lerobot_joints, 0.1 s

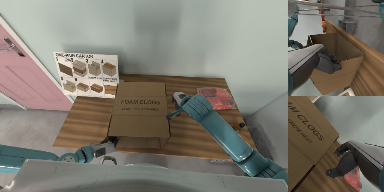R joints 17 25 -41 121 2 -85 40, 415 -134 998, 6 -5 -100, 99 11 6, 62, tips 15 8 125, 21 86 125, 4 85 125. L joints 35 61 -110 121 -59 -41 39, 270 183 906, 76 7 -64, -6 100 4, 0, tips 16 -39 124, 22 -50 125, 8 -51 125. Torso joints 468. Base. Head 4 54. Camera 99 5 1516, 59 4 -81, 7 -100 0
{"right_j1.pos": 17.0, "right_j2.pos": 25.3, "right_j3.pos": -41.2, "right_j4.pos": 120.8, "right_j5.pos": 1.5, "right_j6.pos": -84.7, "right_j7.pos": 40.3, "right_grip.pos": 65, "right_thumb_x.pos": 15.1, "right_thumb_y.pos": 8.3, "right_thumb_z.pos": 124.7, "right_index_x.pos": 21.1, "right_index_y.pos": 85.8, "right_index_z.pos": 125.1, "right_middle_x.pos": 4.1, "right_middle_y.pos": 84.9, "right_middle_z.pos": 125.2, "left_j1.pos": 35.1, "left_j2.pos": 61.3, "left_j3.pos": -110.3, "left_j4.pos": 121.0, "left_j5.pos": -58.6, "left_j6.pos": -41.3, "left_j7.pos": 39.4, "left_grip.pos": 0, "left_thumb_x.pos": 16.0, "left_thumb_y.pos": -38.7, "left_thumb_z.pos": 124.1, "left_index_x.pos": 21.6, "left_index_y.pos": -50.3, "left_index_z.pos": 125.4, "left_middle_x.pos": 7.9, "left_middle_y.pos": -51.5, "left_middle_z.pos": 124.9, "t1.pos": 468.4, "forward.pos": 0.0, "left.pos": 0.0, "turn_left.pos": 0.0, "pan.pos": 4.0, "tilt.pos": 54.0}

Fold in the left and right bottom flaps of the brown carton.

{"right_j1.pos": 12.3, "right_j2.pos": 32.7, "right_j3.pos": -42.6, "right_j4.pos": 126.7, "right_j5.pos": 0.6, "right_j6.pos": -78.1, "right_j7.pos": 36.8, "right_grip.pos": 65, "right_thumb_x.pos": 15.2, "right_thumb_y.pos": 8.5, "right_thumb_z.pos": 124.7, "right_index_x.pos": 21.2, "right_index_y.pos": 85.8, "right_index_z.pos": 125.2, "right_middle_x.pos": 4.1, "right_middle_y.pos": 84.4, "right_middle_z.pos": 125.3, "left_j1.pos": 35.1, "left_j2.pos": 61.4, "left_j3.pos": -110.3, "left_j4.pos": 121.0, "left_j5.pos": -58.6, "left_j6.pos": -41.4, "left_j7.pos": 39.4, "left_grip.pos": 0, "left_thumb_x.pos": 20.0, "left_thumb_y.pos": -72.2, "left_thumb_z.pos": 105.9, "left_index_x.pos": 18.7, "left_index_y.pos": -27.1, "left_index_z.pos": 112.6, "left_middle_x.pos": 5.2, "left_middle_y.pos": -40.1, "left_middle_z.pos": 118.6, "t1.pos": 468.5, "forward.pos": 0.0, "left.pos": -0.1, "turn_left.pos": 0.0, "pan.pos": 3.9, "tilt.pos": 54.0}
